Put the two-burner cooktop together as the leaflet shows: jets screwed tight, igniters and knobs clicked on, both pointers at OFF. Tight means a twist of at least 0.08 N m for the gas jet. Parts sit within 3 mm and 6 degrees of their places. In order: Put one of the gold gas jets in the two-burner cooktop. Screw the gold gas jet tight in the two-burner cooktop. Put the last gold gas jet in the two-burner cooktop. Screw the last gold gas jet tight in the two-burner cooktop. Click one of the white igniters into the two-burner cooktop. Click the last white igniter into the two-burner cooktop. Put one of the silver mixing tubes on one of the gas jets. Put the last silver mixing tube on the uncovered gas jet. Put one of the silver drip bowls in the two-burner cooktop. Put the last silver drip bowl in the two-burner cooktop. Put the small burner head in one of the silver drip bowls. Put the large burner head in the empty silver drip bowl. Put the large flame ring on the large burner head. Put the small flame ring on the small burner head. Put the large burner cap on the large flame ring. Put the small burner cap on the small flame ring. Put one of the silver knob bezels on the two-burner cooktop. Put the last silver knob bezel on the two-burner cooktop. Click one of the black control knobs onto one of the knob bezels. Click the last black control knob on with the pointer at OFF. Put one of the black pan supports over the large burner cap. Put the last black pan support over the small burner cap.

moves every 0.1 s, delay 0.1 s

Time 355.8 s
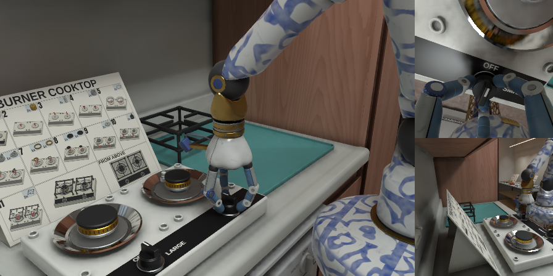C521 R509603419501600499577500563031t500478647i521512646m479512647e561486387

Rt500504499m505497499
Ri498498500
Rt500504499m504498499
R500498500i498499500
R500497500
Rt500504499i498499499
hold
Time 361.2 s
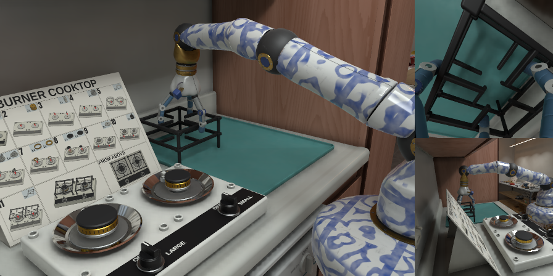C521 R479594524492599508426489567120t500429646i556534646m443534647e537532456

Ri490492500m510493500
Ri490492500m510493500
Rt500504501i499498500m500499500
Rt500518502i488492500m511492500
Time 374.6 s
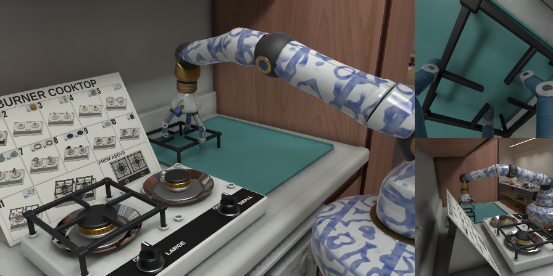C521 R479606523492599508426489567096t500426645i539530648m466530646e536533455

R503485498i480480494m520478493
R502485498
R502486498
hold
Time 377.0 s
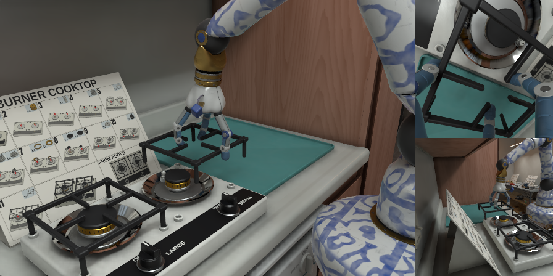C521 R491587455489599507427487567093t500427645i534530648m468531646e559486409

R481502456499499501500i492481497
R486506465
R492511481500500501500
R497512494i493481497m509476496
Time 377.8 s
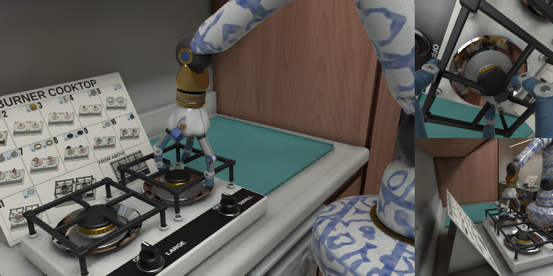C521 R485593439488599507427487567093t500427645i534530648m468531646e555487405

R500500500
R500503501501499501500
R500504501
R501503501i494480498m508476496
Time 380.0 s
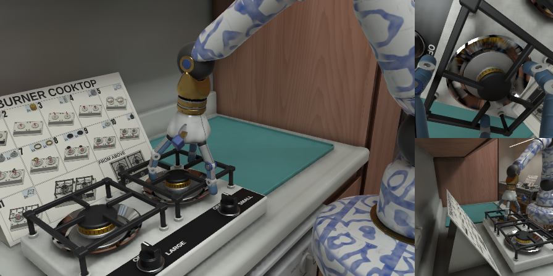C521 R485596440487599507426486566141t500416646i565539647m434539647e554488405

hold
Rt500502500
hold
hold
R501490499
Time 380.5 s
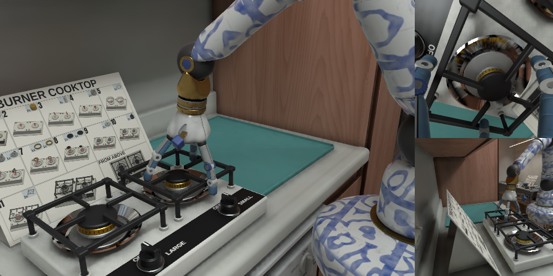C521 R485596440487599507426486566142t500418647i571541647m429542647e554488405

R503479498
R508471497
R513468496499500499500
R523471492499500497500
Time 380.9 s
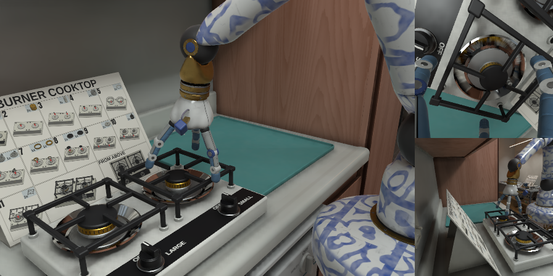C521 R488585439487599507426486566142t500418647i571541647m429542647e562484404

R533476488498500495500
R539479486497500494500
R540481486497500493500
R538483488497500493500
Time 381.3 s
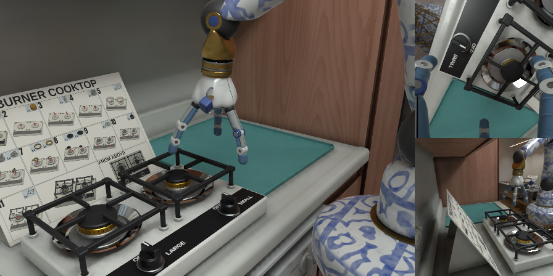C521 R504575433494600504426493566142t500418647i571541647m429542647e578479404

R534485489497500494500
R525489492
R515493495499500497500
R507497498
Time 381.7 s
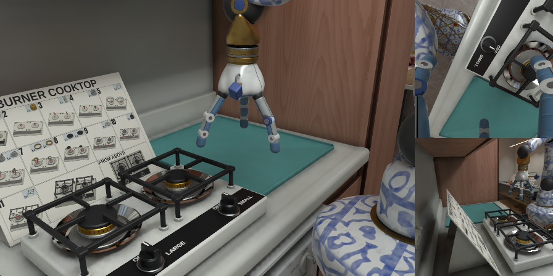C521 R515570429499600501425499566142t500418647i571541647m429542647e588477405

hold
hold
hold
hold
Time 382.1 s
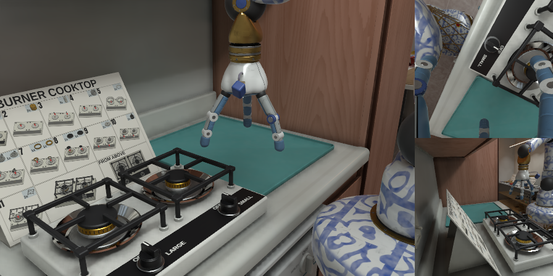C521 R516570429501600501425500566142t500418647i571541647m429542647e588477405

hold
hold
hold
hold
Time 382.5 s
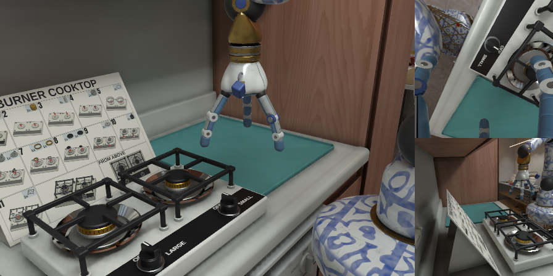C521 R516570429501600501425500566142t500418647i571541647m429542647e588477405

hold
hold
hold
hold
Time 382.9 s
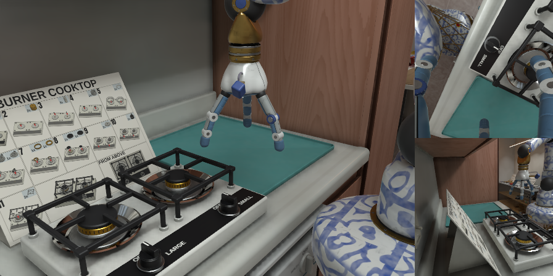C521 R516570429501600501425500566142t500418647i571541647m429542647e588477405

done
